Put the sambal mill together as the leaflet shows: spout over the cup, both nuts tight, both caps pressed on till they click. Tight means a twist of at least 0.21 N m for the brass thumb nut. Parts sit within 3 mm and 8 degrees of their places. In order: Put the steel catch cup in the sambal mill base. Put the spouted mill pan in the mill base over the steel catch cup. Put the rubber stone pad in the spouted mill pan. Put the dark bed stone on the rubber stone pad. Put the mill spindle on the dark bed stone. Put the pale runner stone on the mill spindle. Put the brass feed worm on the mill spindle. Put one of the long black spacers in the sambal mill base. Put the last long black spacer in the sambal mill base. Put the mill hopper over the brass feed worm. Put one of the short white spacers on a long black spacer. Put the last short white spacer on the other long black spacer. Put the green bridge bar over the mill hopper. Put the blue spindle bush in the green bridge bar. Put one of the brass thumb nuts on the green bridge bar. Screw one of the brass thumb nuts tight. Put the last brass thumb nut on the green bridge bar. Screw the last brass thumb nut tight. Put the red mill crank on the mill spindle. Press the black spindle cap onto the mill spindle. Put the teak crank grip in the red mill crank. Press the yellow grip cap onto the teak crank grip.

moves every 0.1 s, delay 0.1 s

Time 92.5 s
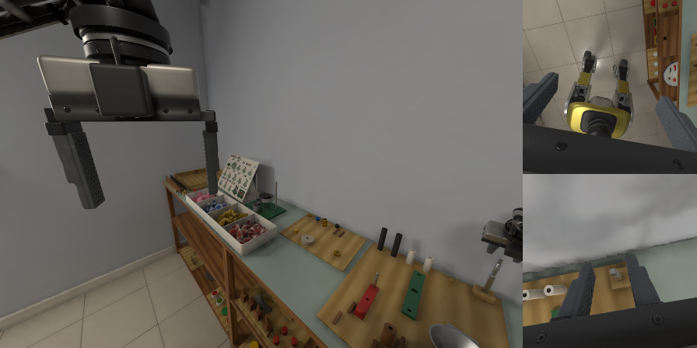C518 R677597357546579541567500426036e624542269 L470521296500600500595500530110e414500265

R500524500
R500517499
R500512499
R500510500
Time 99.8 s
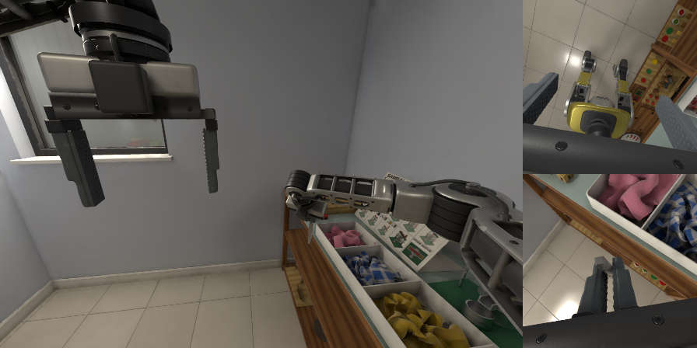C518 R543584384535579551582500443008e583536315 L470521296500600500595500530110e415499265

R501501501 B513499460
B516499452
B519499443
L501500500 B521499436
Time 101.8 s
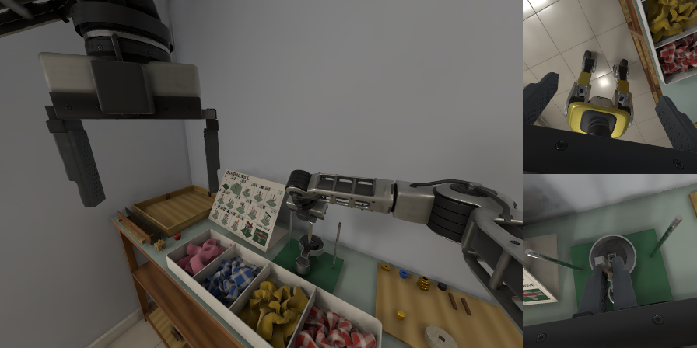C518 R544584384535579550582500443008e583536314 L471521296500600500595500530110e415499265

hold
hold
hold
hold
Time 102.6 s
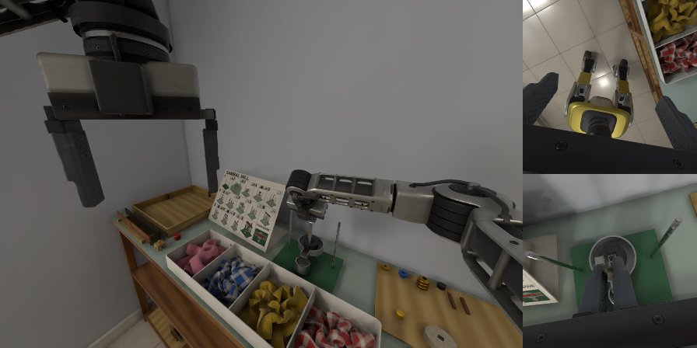C518 R544584386534579550582501443008e583537315 L470521296500600500595500530110e415499265

R515502518499500506500
R511506514500500505500
R506509510500500504500
R503509505500500503500
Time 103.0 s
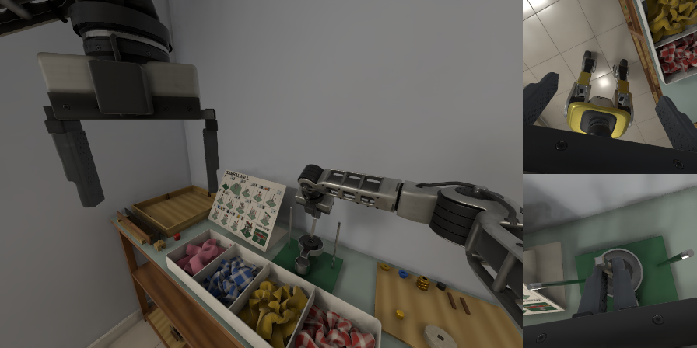C518 R550585393527583549581507442008e585538314 L470521296500600500595500531110e415499265

R500508501500500502500
R500506500
R500505500
R500503500
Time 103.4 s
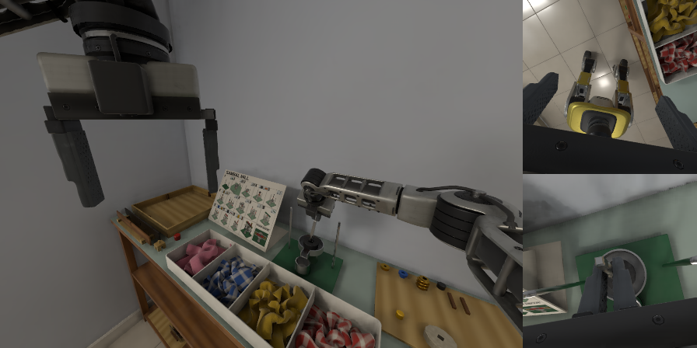C518 R551589395524584549581510442008e585540314 L470521296500600500595500531110e415499265

R500502500
R501501500
R502501500
R502500500
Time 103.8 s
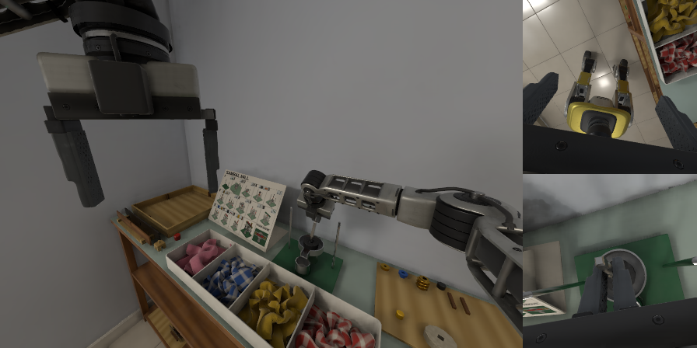C518 R551590395524584549581510442008e585540314 L470521296500600500595500531110e415499265

R502500500
R498500500501500496500
R493500499501500491500
R492500498501500490500
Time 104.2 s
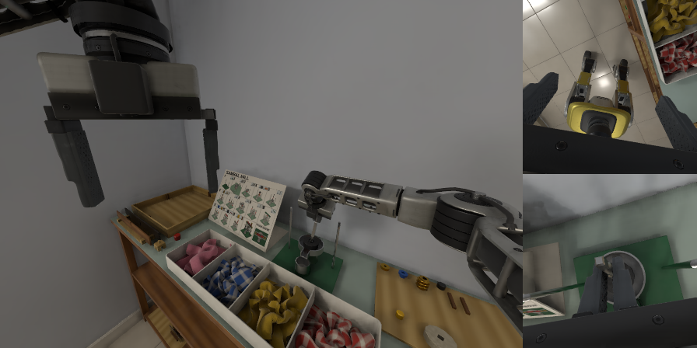C518 R551590395526583549581509442008e585540314 L470521296500600500595500530110e414499265

R494501498501500492500
R496502499
R498503499
hold
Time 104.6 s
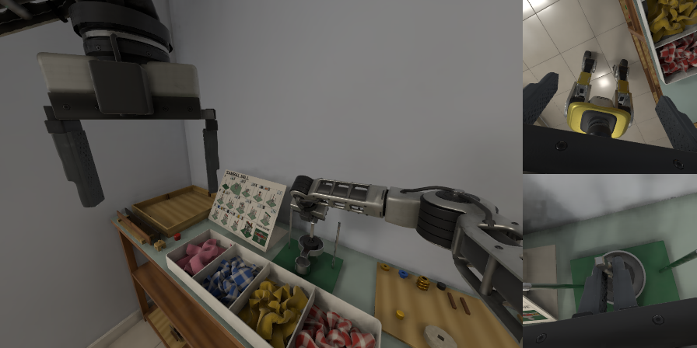C518 R548591394535579551582500443008e580540316 L470521296500600500595500530110e415499265

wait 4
R499500499
hold
hold
R499505499
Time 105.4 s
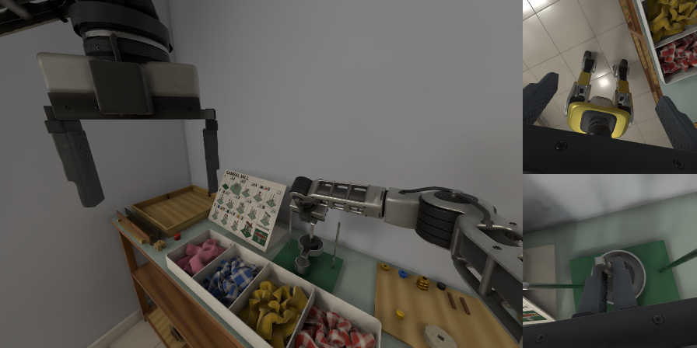C518 R548591394535578551582500443008e580540316 L470521296500600500595500530110e415499265

R499511499
R499511499
R499508499
R499504499
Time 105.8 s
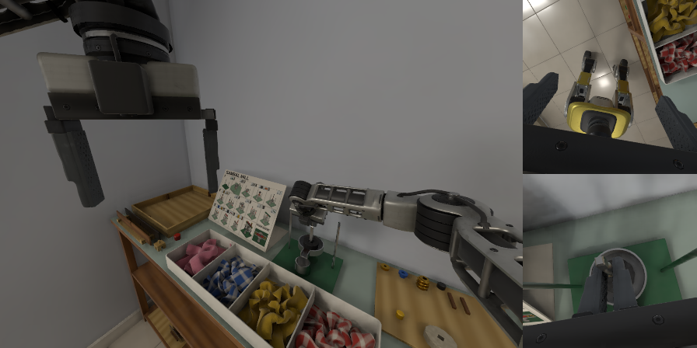C518 R548594394536578551582500443008e580542316 L470521296500600500595500531110e414499265

hold
hold
R499500499499500501522
hold
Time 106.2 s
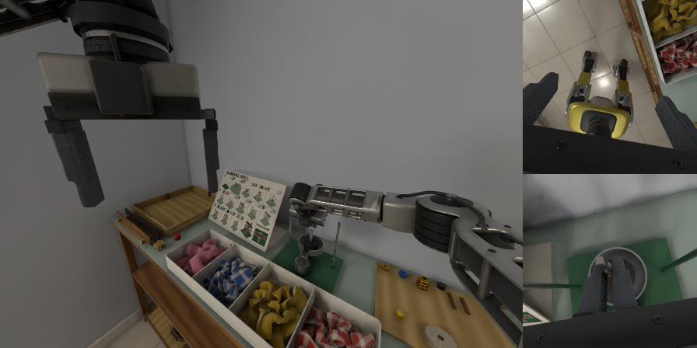C518 R548595394536578551582500443008e579542316 L470521296500600500595500531110e415499265

hold
R500500500500500500500
R501494500
R500483500
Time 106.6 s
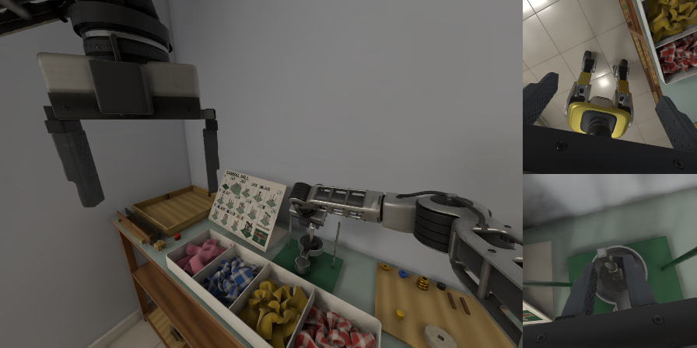C518 R548595394535579551582500443030e579542316 L470521296500600500595500531110e415499265

R500470501500501500500
R500461500500502500500
R508461492499503501500
R521471478498505501500e522485489
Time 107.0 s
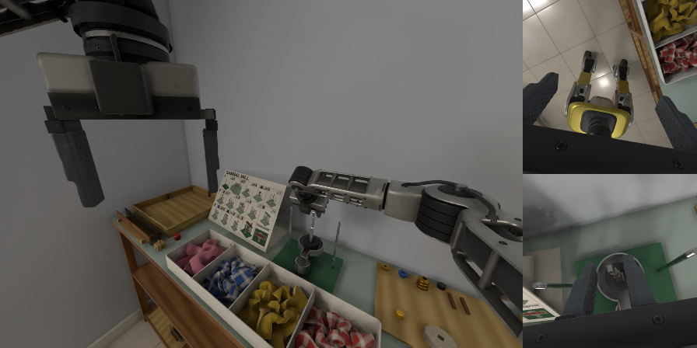C518 R548581393536579550581501441030e580538316 L470521296500600500595500531110e415499265

R530481468499507501540e532489483
R534489464499507501540
R535496463498507501535
R534502462498507501500
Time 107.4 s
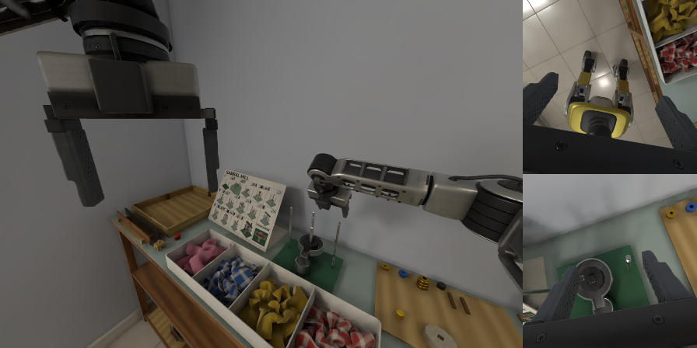C518 R561573380539580545575501434080e592533309 L470521296500600500595500530110e415499265

R534508463498507501500
R534513464498507501500
R532520466498507501500
R530526468498508501500
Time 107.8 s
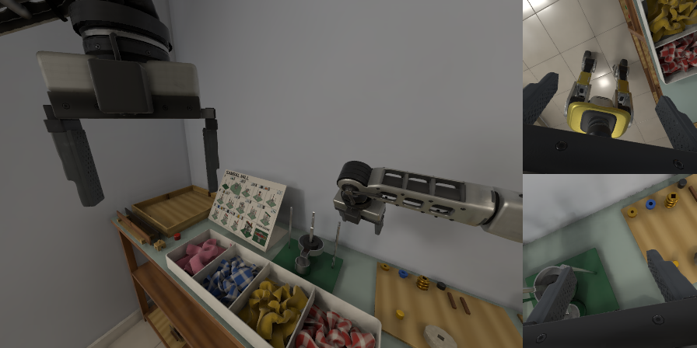C518 R576577363542582539568501426080e607536298 L470521296500600500595500530110e415499265

R528531469498507502500
R526533470499507502500
R526533470499507501500
R526532470498507501500
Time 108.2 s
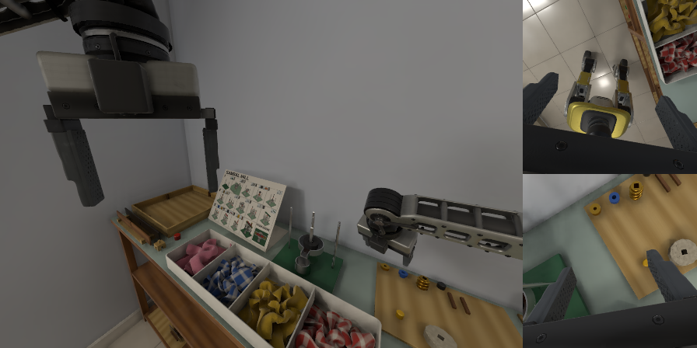C518 R589591350544584533559501419080e617540285 L470521296500600500595500531110e415499265

R527531470499507502500
R527531470499507502500
R527530471499506501500
R526529473499506501500
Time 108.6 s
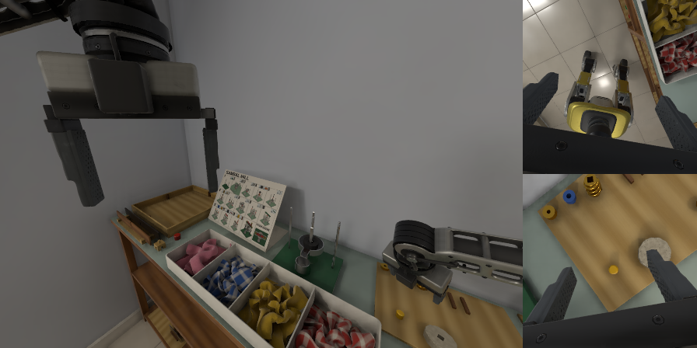C518 R601605337545585527550500414080e623542272 L470521296500600500595500531110e415499265

R522525476499506502500
R517520481499504501500
R513515486499503501500e502502488 Le500499500
R509511490
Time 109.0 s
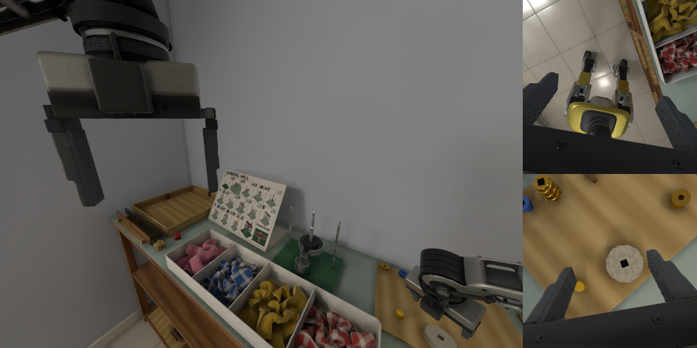C518 R610615327546586522544500410080e626541262 L470521296500600500595500530110e415499265

R506507494500501500500
hold
R500500500500501500500
hold
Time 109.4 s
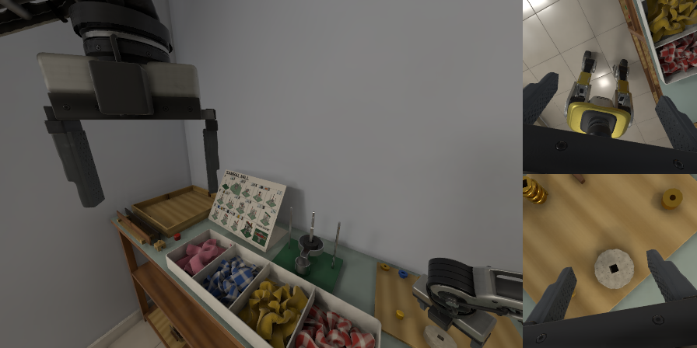C518 R612618325546586521542500409080e626542260 L470521296500600500595500530110e415499265

hold
hold
hold
R500500501
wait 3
R501511500500498500500
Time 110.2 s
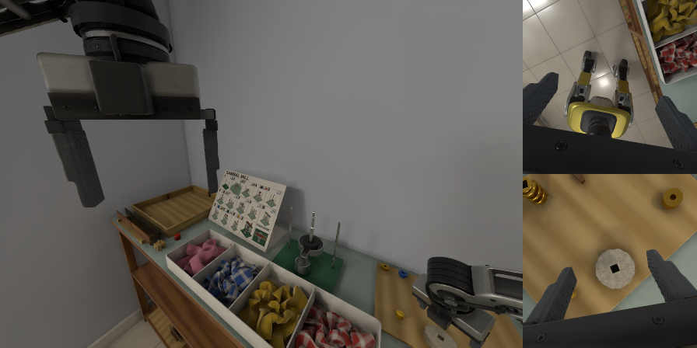C518 R612618325546587521542500409080e626542260 L470521296500600500595500531110e415499265

R502522500500496500500
R501525499500496500500
R500522500500497500500
R500518500
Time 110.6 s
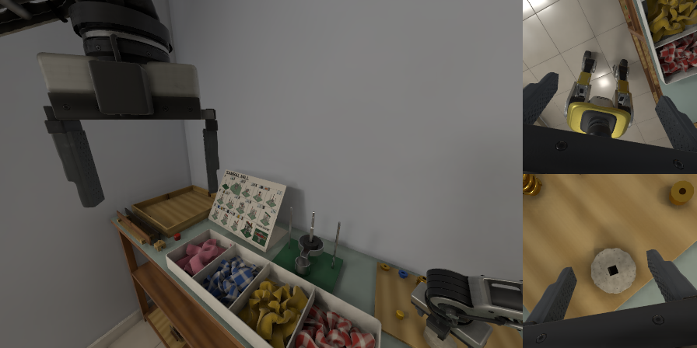C518 R613626325545586523546500411080e626542262 L470521296500600500595500531110e414499265

R501514499
R500510500
R500508500
hold
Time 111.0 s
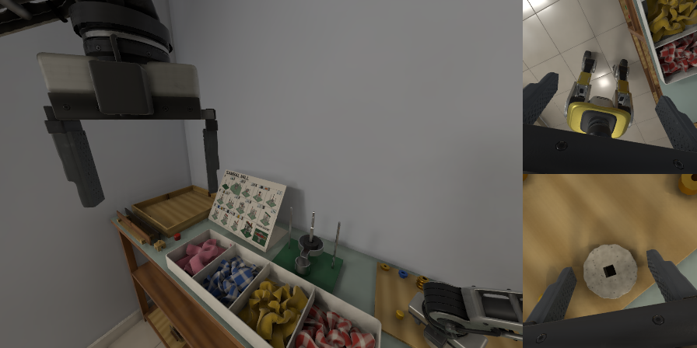C518 R613632325544586524547500412080e625543266 L470521296500600500595500530110e415499265

hold
hold
R500500500500500500460
R500500500500500500460
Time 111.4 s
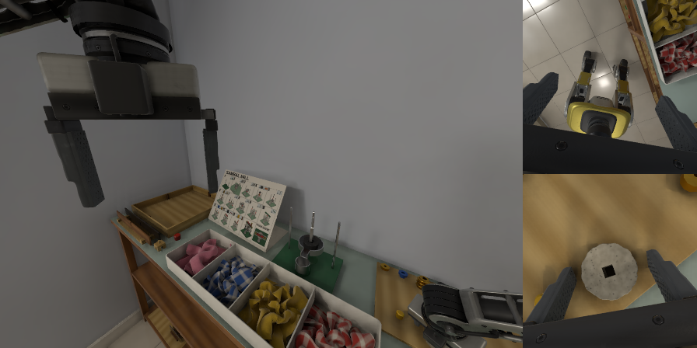C518 R613633325544586523547500412080e625543267 L470521296500600500595500531110e415499265

R500500500500500500460
R500500500500500500490
R500494500500499500490
R500482500500499500490
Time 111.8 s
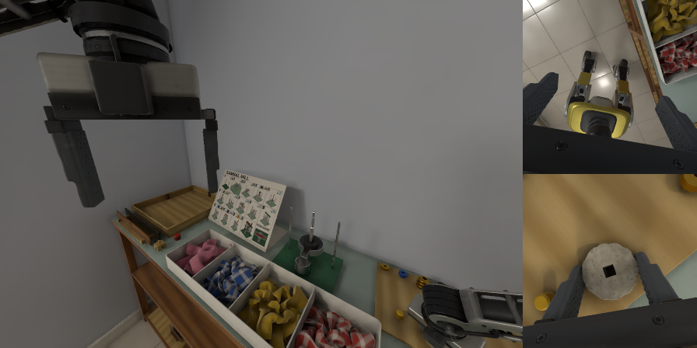C518 R613633325544586523547500412056e625543267 L470521296500600500595500531110e415499265

R495471505500499500500
R487464512500498500500
R479463520500496500500
R473466525500496500500
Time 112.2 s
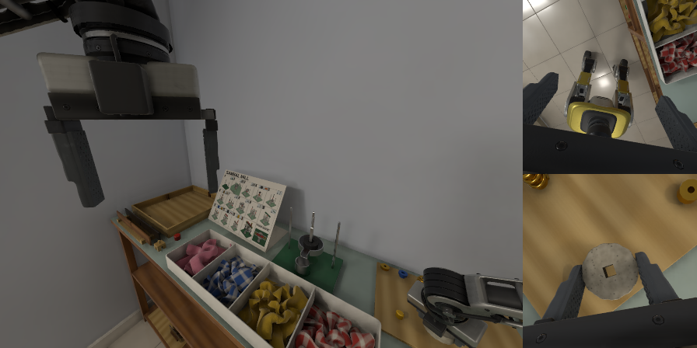C518 R610622328544587525549500413056e626542263 L470521296500600500595500531110e414499265

R470467528500496500500
R470467528500496500500
R470467528500495500500
R469467529500495500500
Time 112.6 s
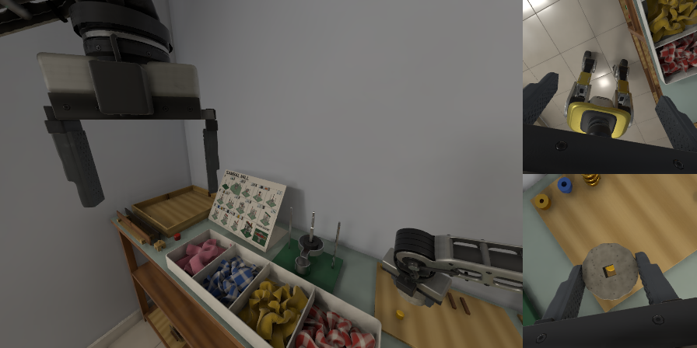C518 R597607339542587527555500416056e623542273 L470521296500600500595500531110e415499265

R469467528500496499500
R468467528500496499500e481490533 Le500500500
R468467528501496500500
R469466528501496500500
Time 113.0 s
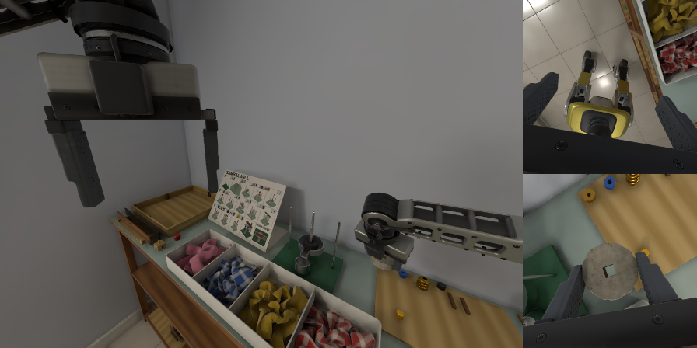C518 R583592351540587530560499420056e615540288 L470521296500600500595500530110e415499265

R469468527500495500500
R468469528500495500500
R466477530501496500500
R463489533501496500500
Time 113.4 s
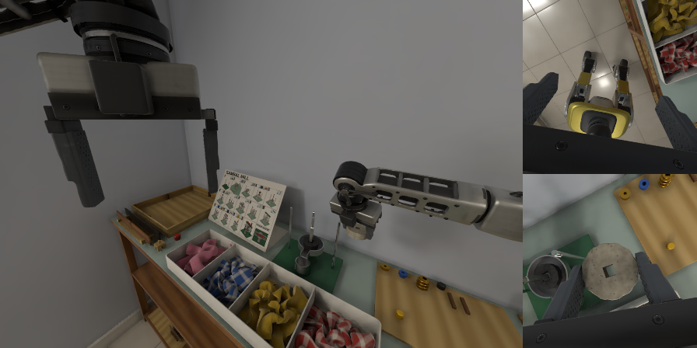C518 R569578364538587532566499425056e604535300 L470521296500600500595500530110e415499265

R461498534500495500500e461493527
R462500534501495500500e460493524
R466500530501496500500
R474501524501497500500
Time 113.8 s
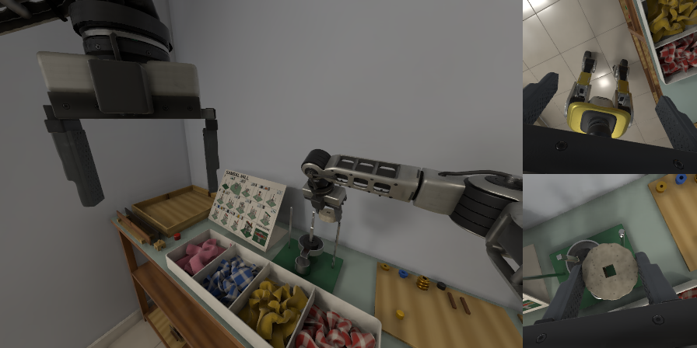C518 R552575378536587535570499429056e587532312 L470521296500600500595500531110e415499265

R481501517501498500500
R487501512501498500500
R492501507
R496501503
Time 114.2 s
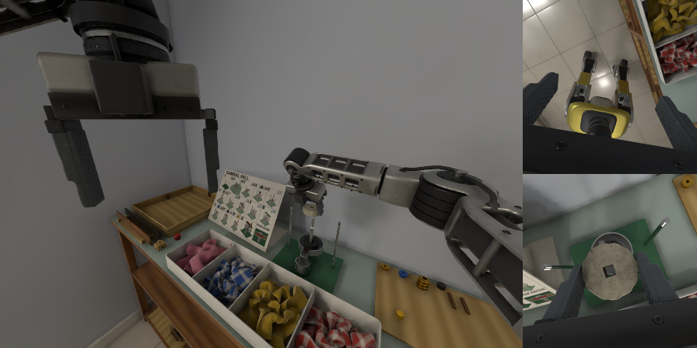C518 R543575386535586537573500431056e576532317 L470521296500600500595500531110e415499265

hold
hold
hold
R508499507
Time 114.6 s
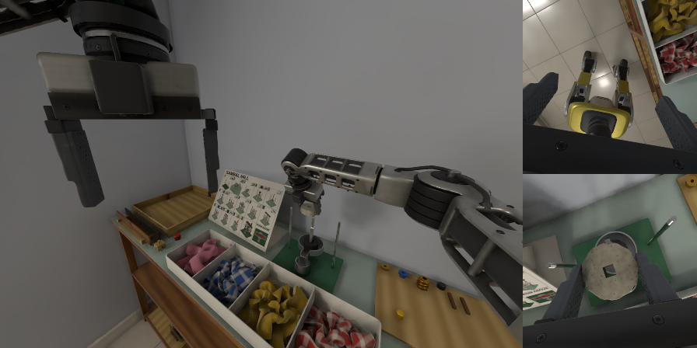C518 R542576387535586537573500432056e575532317 L470521296500600500595500530110e415499265

R514500514499500500500
R514501514
R511501511
R507503507
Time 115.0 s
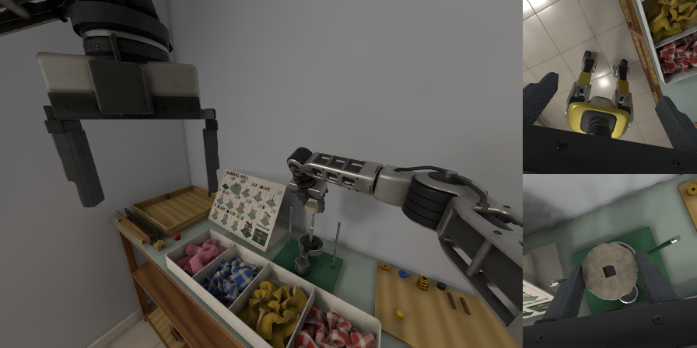C518 R547576392534587536573499432056e574532317 L470521296500600500595500531110e414499265

R503505503
R501506501
R500505501
R500504500
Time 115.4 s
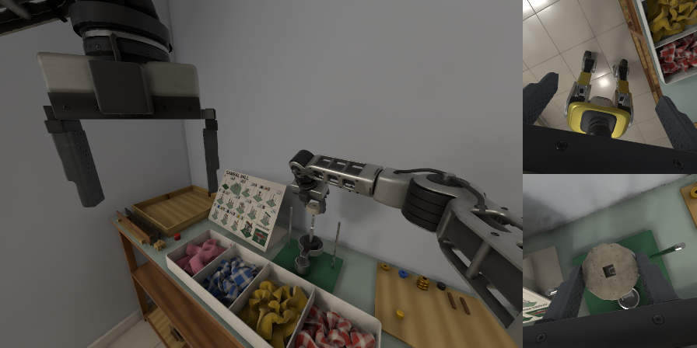C518 R548578394534587536573499432056e574533318 L470521296500600500595500531110e415499265

R500504499
R500504500
R500504500
hold
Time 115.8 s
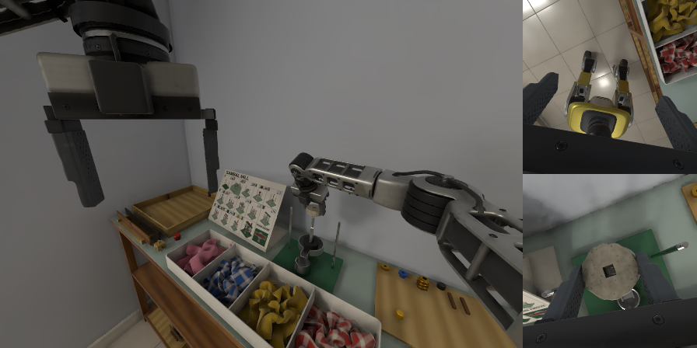C518 R548580394535587536573499432056e574534318 L470521296500600500595500531110e415499265

R500501500
hold
hold
R499504500
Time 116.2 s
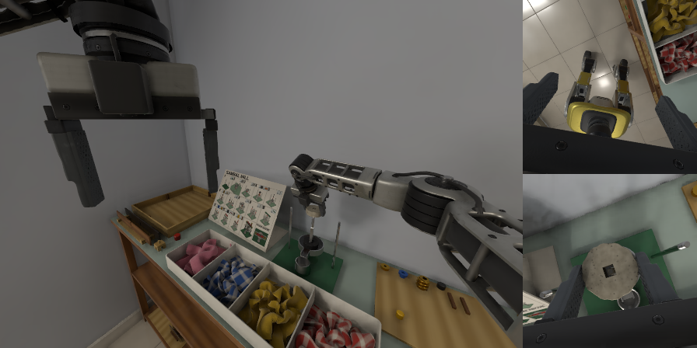C518 R548581394535587536573499432056e574535318 L470521296500600500595500531110e415499265

R499509500
R500509500
R500507499
R500505499
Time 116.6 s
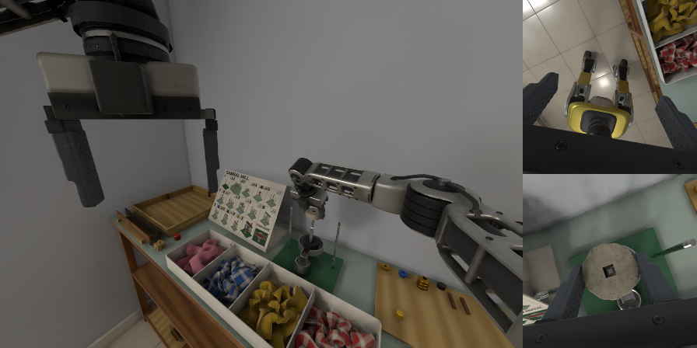C518 R548584394535587536573499432056e574536318 L470521296500600500595500530110e415499265

R500504500
R501503500
R500501500
hold
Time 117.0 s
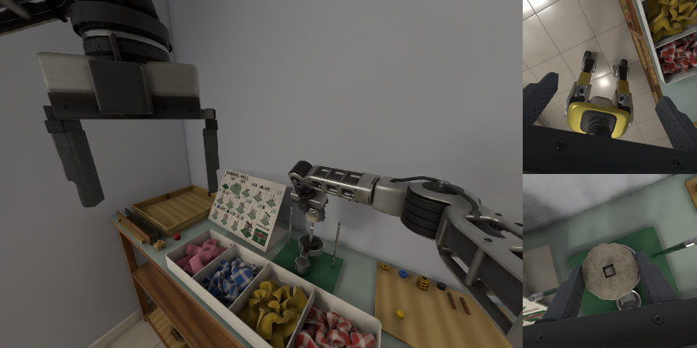C518 R548586394535587536573499432056e574537318 L470521296500600500595500530110e415499265

hold
R500508500
R500519500
R500530500
R499536500
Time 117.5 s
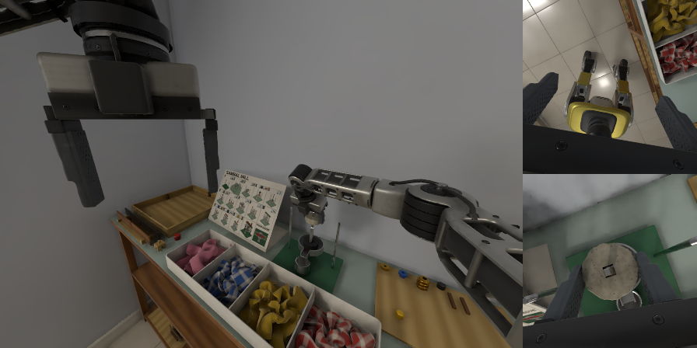C518 R548590394535587536573499432056e574539318 L470521296500600500595500530110e415499265

R499536500
R500531500
R500523500
R500517500
